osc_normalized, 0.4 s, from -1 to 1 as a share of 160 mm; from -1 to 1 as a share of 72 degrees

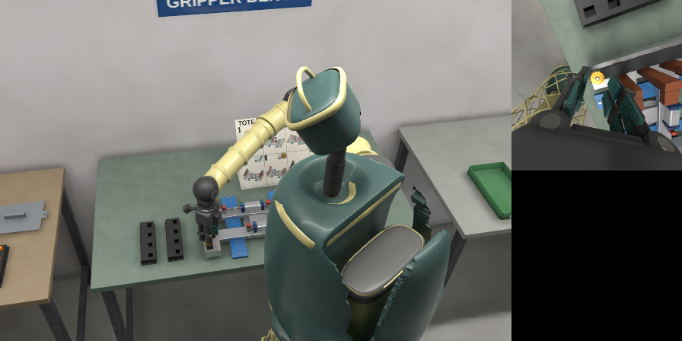R 518 34 129, 1 0 -100, 40 -92 1, 33. Base. Camera -454 759 1568, 52 -51 -68, -69 -72 2

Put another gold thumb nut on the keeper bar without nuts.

[0.004, -0.004, 0.226, 0.000, 0.000, 0.000, 0.41, 0.000, 0.000, 0.000]
